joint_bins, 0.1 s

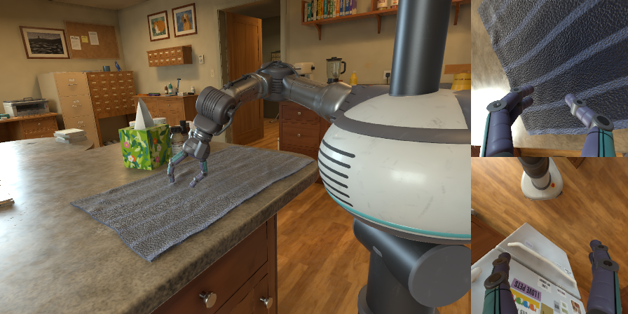R joints 149 -8 56 82 -22 -75 -30, 270 55 1098, 0 0 -100, 0 100 0, 83, tips 0 -50 96, 8 49 97, -8 49 97. L joints 52 115 -52 120 103 -63 -48, -330 247 984, -47 1 -88, 87 16 -46, 34, tips 0 23 96, 8 -22 97, -8 -23 97. Torso joints 328. Camera -282 -329 1197, 11 95 -28, 99 -13 -5

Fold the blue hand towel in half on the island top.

128 128 128 128 128 128 128 255 128 128 128 128 128 128 128 128 128 135 141 124 125 133 138 108 107 128 128 128 128 128 128 128 128 128 128
